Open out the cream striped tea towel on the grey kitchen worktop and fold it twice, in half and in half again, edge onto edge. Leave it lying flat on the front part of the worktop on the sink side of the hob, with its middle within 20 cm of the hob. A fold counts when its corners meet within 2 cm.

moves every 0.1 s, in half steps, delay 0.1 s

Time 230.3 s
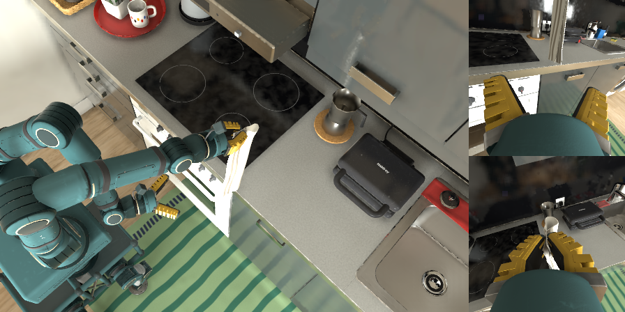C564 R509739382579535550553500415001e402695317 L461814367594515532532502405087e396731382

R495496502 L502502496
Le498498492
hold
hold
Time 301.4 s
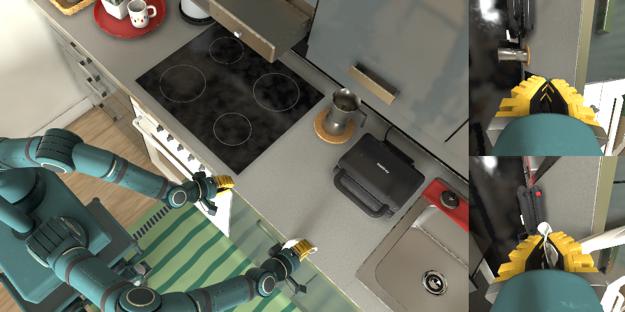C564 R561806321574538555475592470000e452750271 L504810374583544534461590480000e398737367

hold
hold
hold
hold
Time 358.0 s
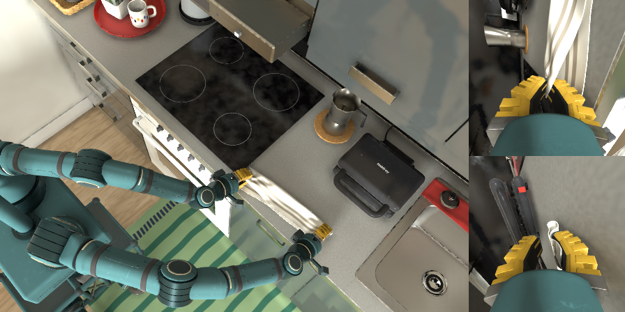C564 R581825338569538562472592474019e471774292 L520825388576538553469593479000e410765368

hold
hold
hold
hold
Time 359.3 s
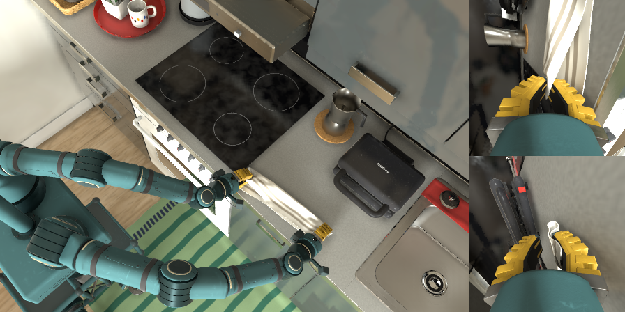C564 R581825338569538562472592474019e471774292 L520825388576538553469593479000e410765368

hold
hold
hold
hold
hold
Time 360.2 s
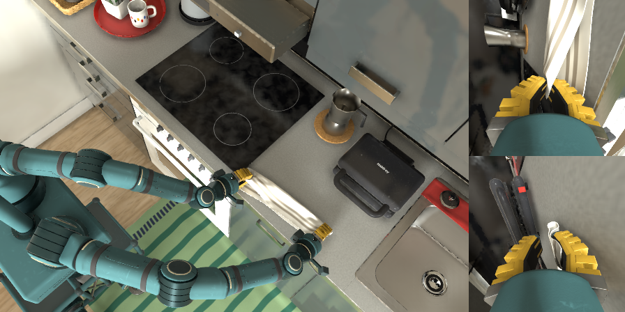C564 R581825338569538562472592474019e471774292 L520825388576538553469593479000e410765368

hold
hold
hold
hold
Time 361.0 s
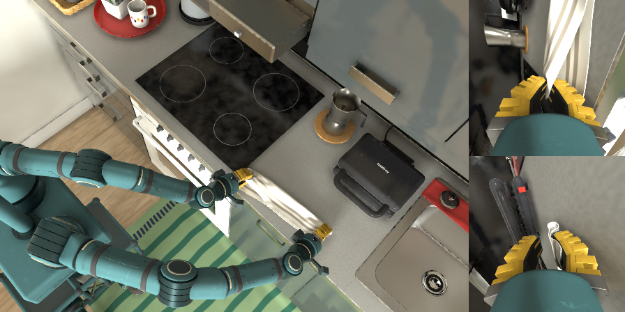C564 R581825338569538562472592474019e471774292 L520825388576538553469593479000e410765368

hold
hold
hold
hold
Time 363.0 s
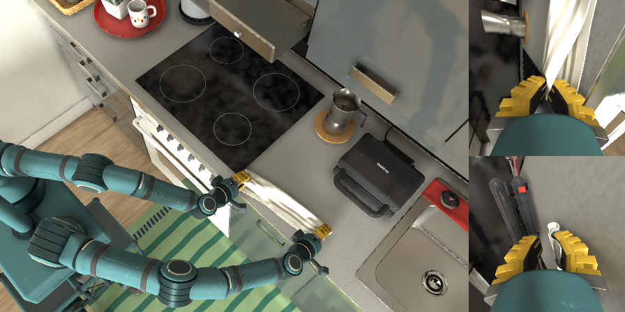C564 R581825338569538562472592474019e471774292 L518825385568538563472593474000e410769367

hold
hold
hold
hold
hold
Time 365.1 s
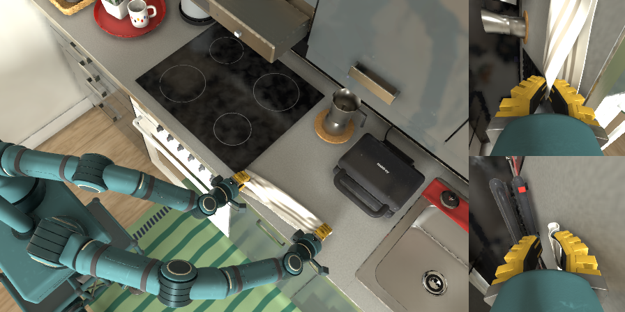C564 R581825338569538562472592474019e471774292 L518825385568538563472593474000e410769367

hold
hold
hold
hold
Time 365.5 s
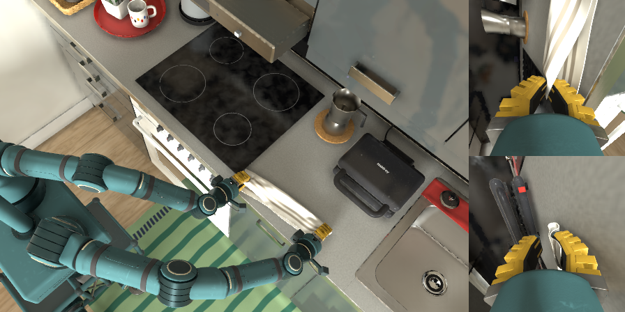C564 R581825338569538562472592474019e471774292 L518825385568538563472593474000e410769367

hold
hold
hold
hold
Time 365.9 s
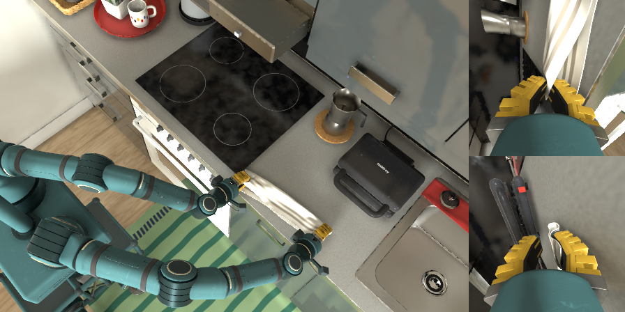C564 R581825338569538562472592474019e471774292 L518825385568538563472593474000e410769367

hold
hold
hold
hold
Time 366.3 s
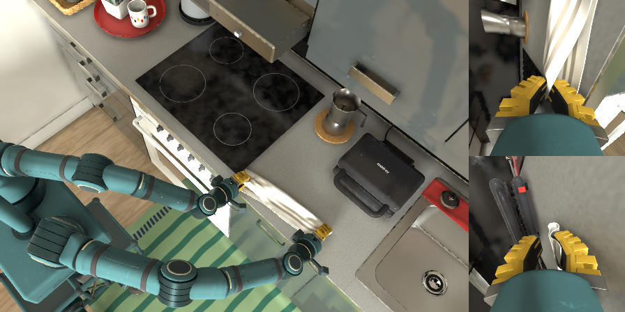C564 R581825338569538562472592474019e471774292 L518825385568538563472593474000e410769367

hold
hold
hold
hold
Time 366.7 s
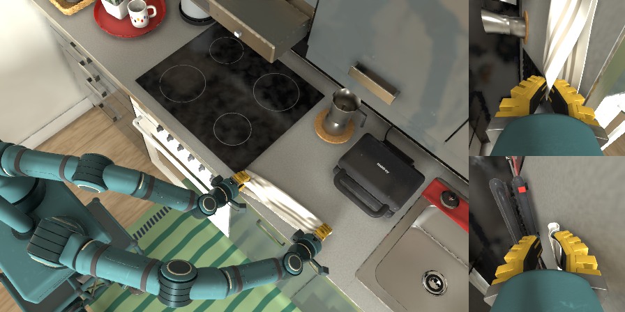C564 R581825338569538562472592474019e471774292 L518825385568538563472593474000e410769367

hold
hold
hold
hold
hold
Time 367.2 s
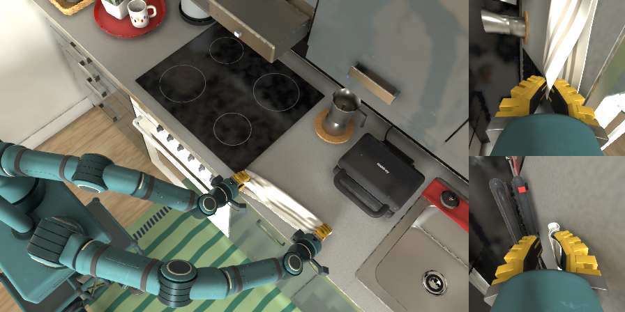C564 R581825338569538562472592474019e471774292 L518825385568538563472593474000e410769367

hold
hold
hold
hold
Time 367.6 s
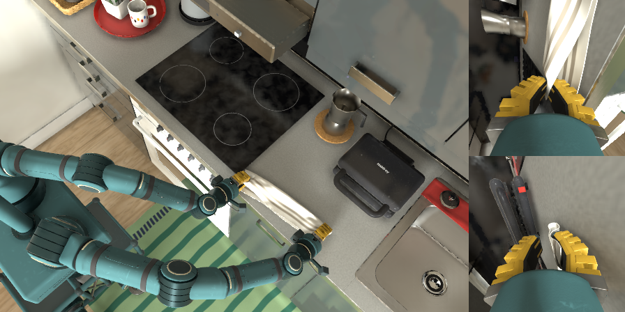C564 R581825338569538562472592474019e471774292 L518825385568538563472593474000e410769367

hold
hold
hold
hold
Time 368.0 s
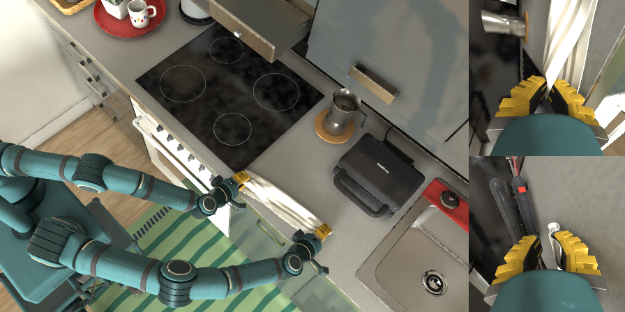C564 R581825338569538562472592474019e471774292 L518825385568538563472593474000e410769367

hold
hold
hold
hold
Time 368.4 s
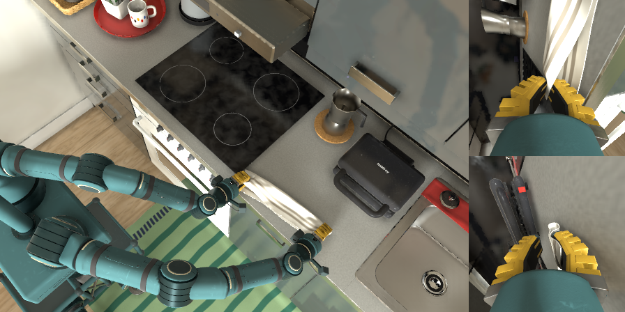C564 R581825338569538562472592474019e471774292 L518825385568538563472593474000e410769367

hold
hold
hold
hold
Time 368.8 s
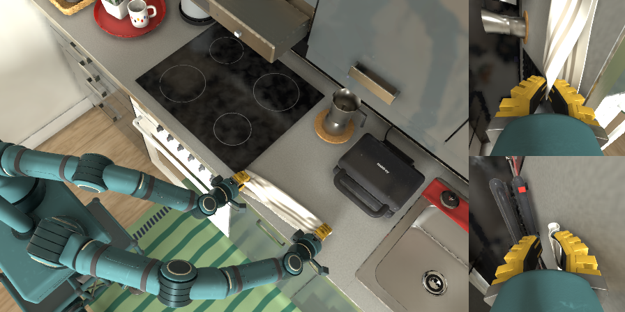C564 R581825338569538562472592474019e471774292 L518825385568538563472593474000e410769367

hold
hold
hold
hold
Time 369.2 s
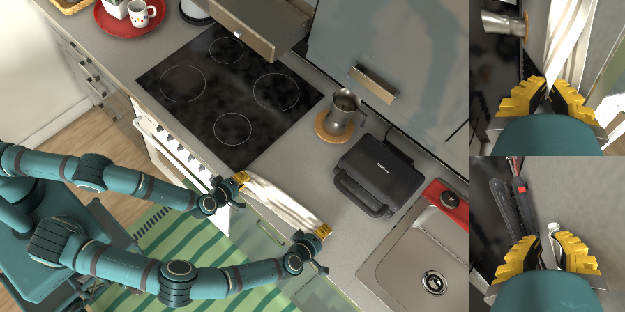C564 R581825338569538562472592474019e471774292 L518825385568538563472593474000e410769367

R500500500500500500481
hold
hold
hold
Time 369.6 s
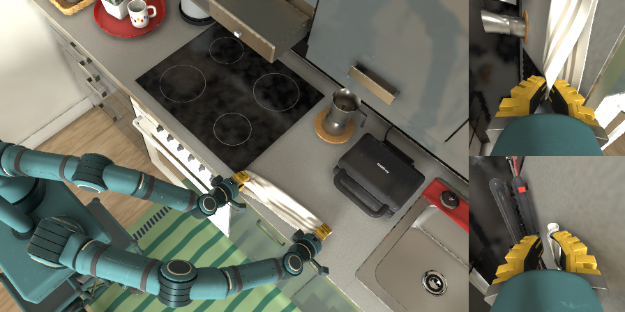C564 R581825338569538562472592474005e471774292 L518825385568538563472593474000e410769367

hold
hold
hold
hold
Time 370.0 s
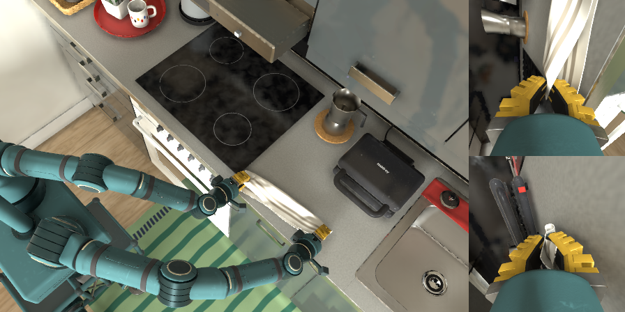C564 R581825338569538562472592474001e471774292 L518825385568538563472593474000e410769367

hold
hold
hold
hold
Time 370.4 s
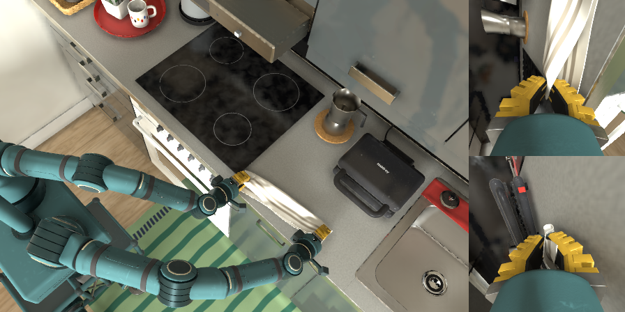C564 R581825338569538562472592474001e471774292 L518825385568538563472593474000e410769367

hold
L500500500500500500517
hold
hold
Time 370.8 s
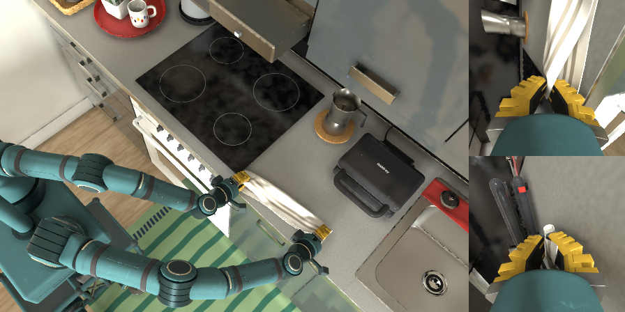C564 R581825338569538562472592474001e471774292 L518825385568538563472593474000e410769367

hold
hold
hold
hold
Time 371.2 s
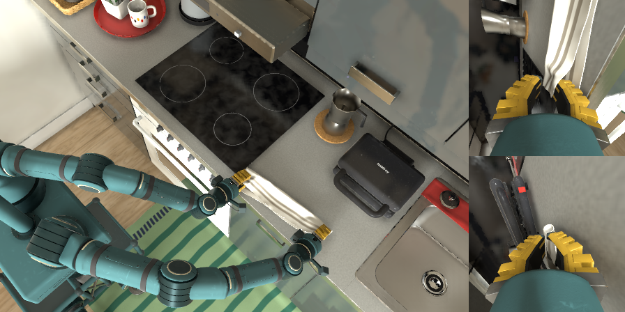C564 R581825338569538562472592474001e471774292 L518825385568538563472593474019e410769367

hold
hold
hold
hold
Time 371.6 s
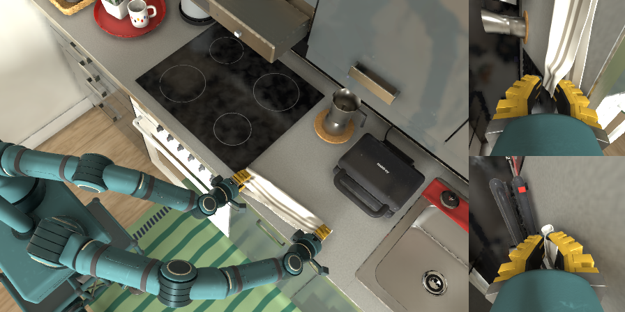C564 R581825338569538562472592474001e471774292 L518825385568538563472593474019e410769367

L497498505
L492494511
L482490520
L476486528
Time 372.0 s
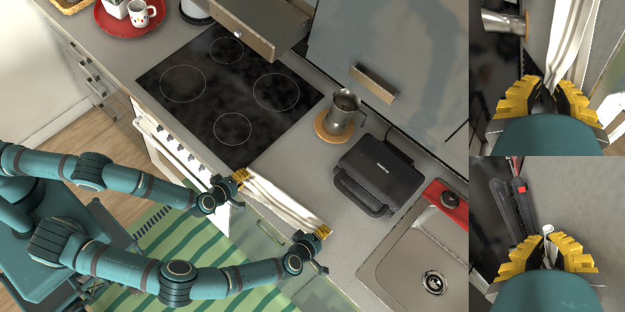C564 R581825338569538562472592474001e471774292 L517824387568538563472593474019e410768367

L467484537
L458482541
L445472539
L435462536e465420490
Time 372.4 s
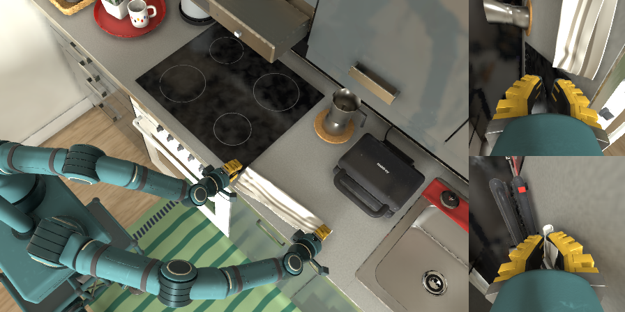C564 R581825338569538562472592474001e471774292 L510821394568538563472593474019e407757367

L425454534
L415452531497502501500
L412456525493508505500
L410464520488516509500
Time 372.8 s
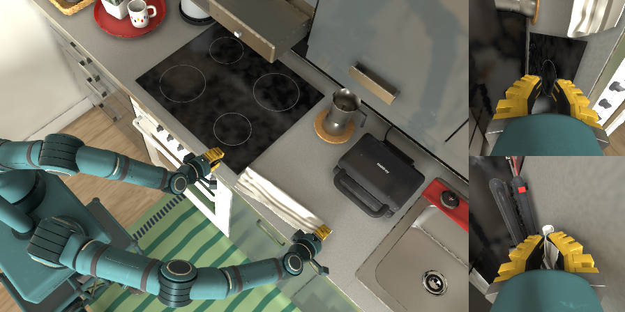C564 R581825338569538562472592474001e471774292 L493812401569539561471592474019e399739366

L407472512484522512500
L404478510482526513500
L403480507481526515500
L406482506481528515500
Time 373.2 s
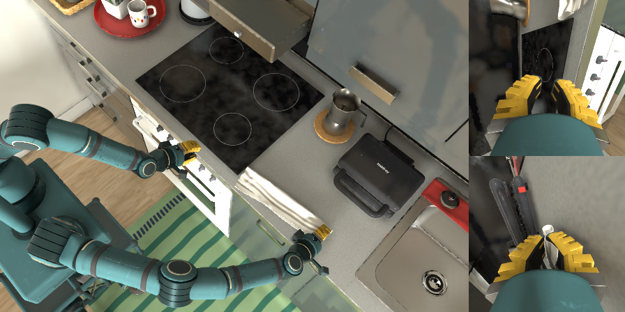C564 R581825338569538562472592474001e471774292 L474806403574550545460586469019e385719374

L407480504481528515500
L415482506482526513500
L436486504487520511500
L460492503491514509500
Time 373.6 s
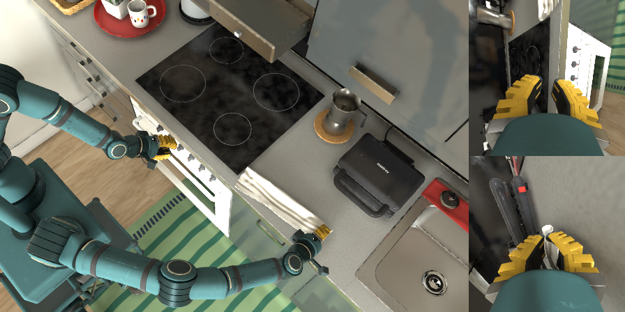C564 R581825338569538562472592474001e471774292 L455802404575562524446578468019e369706393

L481496501
hold
hold
hold
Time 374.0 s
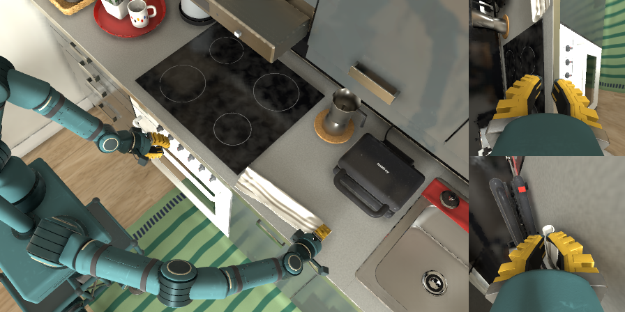C564 R581825338569538562472592474001e471774292 L452802404574564519443575468019e363704398

hold
hold
hold
hold
hold
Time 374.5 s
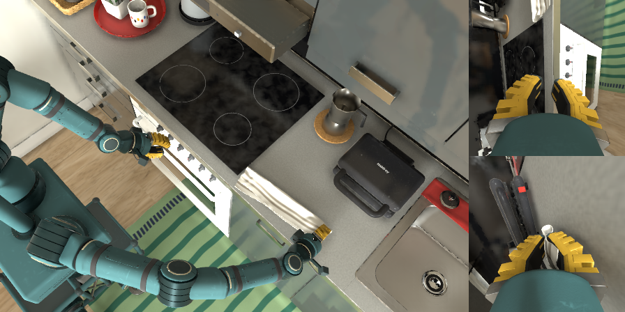C564 R581825338569538562472592474001e471774292 L452802404574564519443575468019e363704398

hold
hold
hold
hold
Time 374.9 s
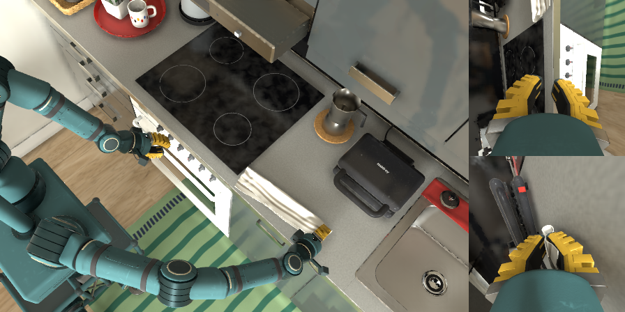C564 R581825338569538562472592474001e471774292 L452802404574564519443575468019e363704398

hold
hold
hold
hold
hold
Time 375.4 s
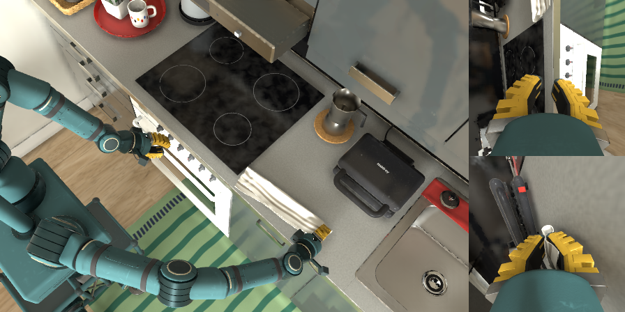C564 R581825338569538562472592474001e471774292 L452802404574564519443575468019e363704398

hold
hold
hold
hold
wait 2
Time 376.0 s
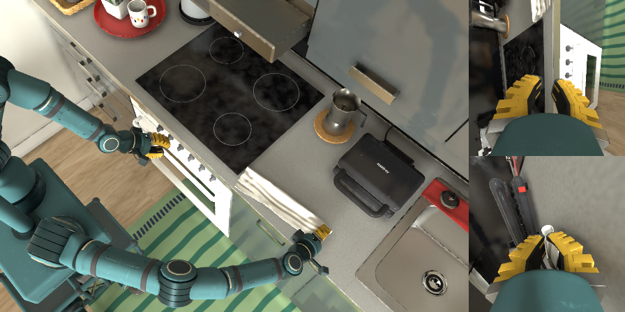C564 R581825338569538562472592474001e471774292 L452802404574564519443575468019e363704398

hold
hold
hold
hold
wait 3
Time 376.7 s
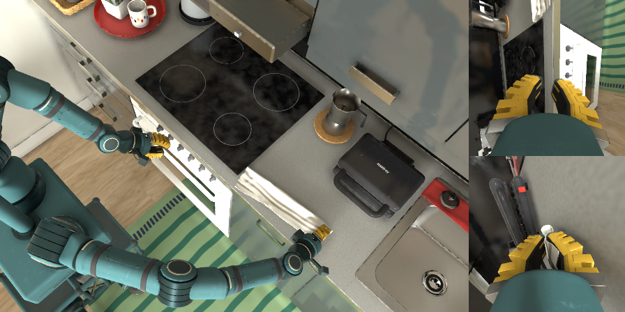C564 R581825338569538562472592474001e471774292 L452802404574564519443575468019e363704398

hold
hold
hold
hold
hold
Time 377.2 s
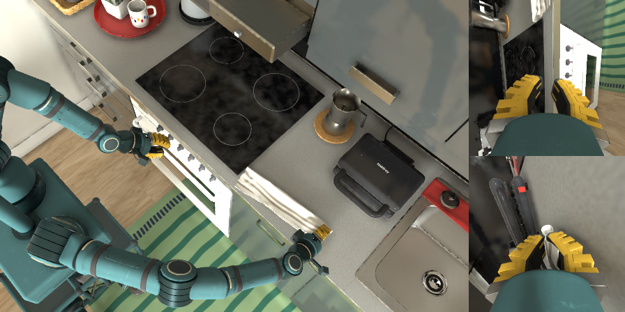C564 R581825338569538562472592474001e471774292 L452802404574564519443575468019e363704398

hold
hold
hold
hold
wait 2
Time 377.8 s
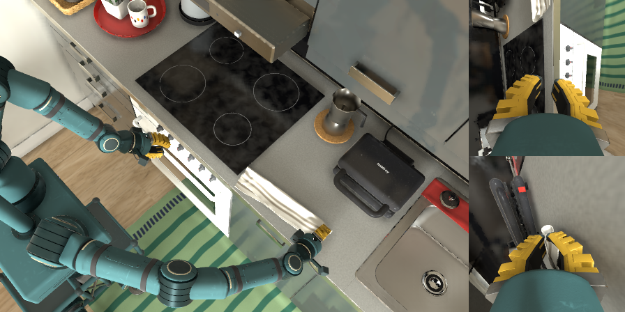C564 R581825338569538562472592474001e471774292 L452802404574564519443575468019e363704398

hold
hold
hold
hold
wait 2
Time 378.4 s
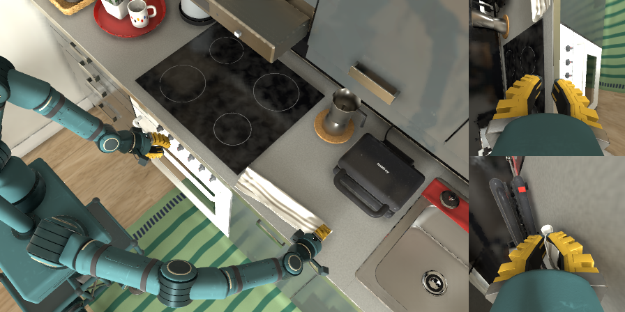C564 R581825338569538562472592474001e471774292 L452802404574564519443575468019e363704398

hold
hold
hold
hold
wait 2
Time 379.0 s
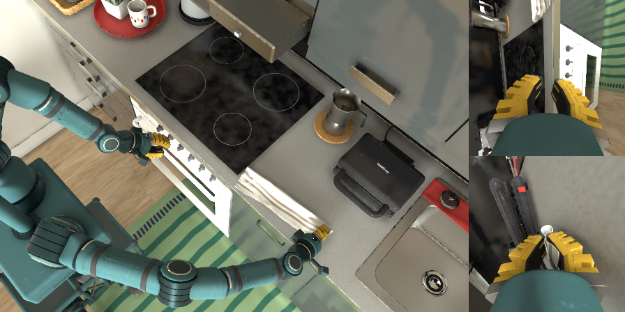C564 R581825338569538562472592474001e471774292 L452802404574564519443575468019e363704398

hold
hold
hold
hold
